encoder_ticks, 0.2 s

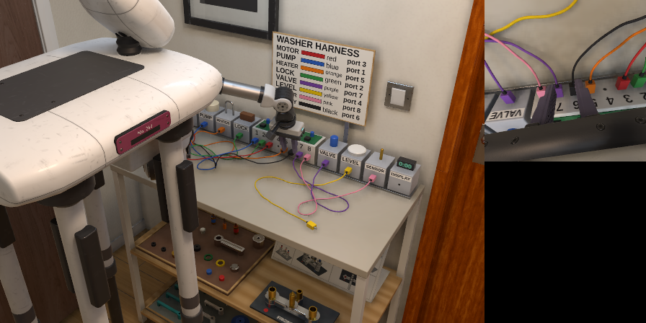R joints -44 101 101 105 98 70 111, 798 -55 84, 29 2 -96, -10 100 -1, 30. Torso joints 678. Base. Camera -544 -790 965, 70 49 -52, 57 -82 -1
1546,3201,3193,3238,3159,2843,3313,30,678,0,0,2048

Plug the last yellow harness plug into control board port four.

1589,3207,3176,3249,3067,2921,3159,31,678,0,0,2048
